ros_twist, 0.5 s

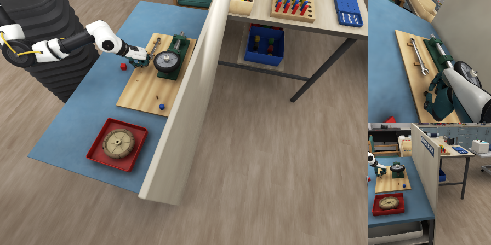R 438 -367 23, 0 0 -100, 99 16 0, 0, tips 17 36 106, 19 57 107, 6 43 73, -10 40 65, -21 39 59. Base. Camera 465 -1047 647, 12 44 -89, 96 -29 -2

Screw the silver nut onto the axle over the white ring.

twist: {linear: {x: 0.000, y: 0.001, z: -0.027}, angular: {x: 0.00, y: -0.01, z: 0.07}}
gripper: {position: 0.012}
thumb: {thumb_x: 0.000, thumb_y: -0.005, thumb_z: -0.001}
index: {index_x: -0.001, index_y: 0.005, index_z: 0.000}
middle: {middle_x: 0.000, middle_y: 0.000, middle_z: 0.002}
ring: {ring_x: 0.000, ring_y: 0.000, ring_z: 0.002}
little: {little_x: 0.000, little_y: 0.000, little_z: 0.000}
cmd_vel: {linear: {x: 0.000, y: 0.000}, angular: {z: 0.000}}
